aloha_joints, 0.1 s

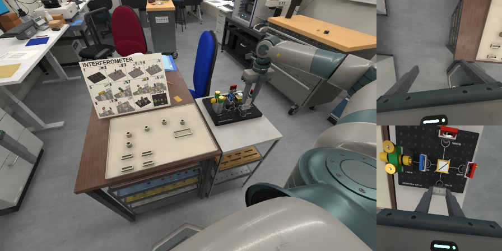R joints 78 83 -78 96 -91 90 -152, 492 -617 863, 0 0 -100, -26 -96 0, 39. L joints 84 55 -71 110 91 -104 53, 561 330 937, 0 0 -100, -1 -100 0, 128. Torso joints 616. Camera 123 -41 1340, 58 -34 -74, -50 -86 0
[1.469, 0.966, -1.246, 1.912, 1.594, -1.815, 0.933, 1.00, 1.365, 1.450, -1.360, 1.680, -1.594, 1.577, -2.647, 0.30, 0.616]

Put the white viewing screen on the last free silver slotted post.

[1.469, 0.967, -1.246, 1.912, 1.594, -1.815, 0.933, 1.00, 1.359, 1.450, -1.363, 1.680, -1.596, 1.569, -2.648, 0.00, 0.616]
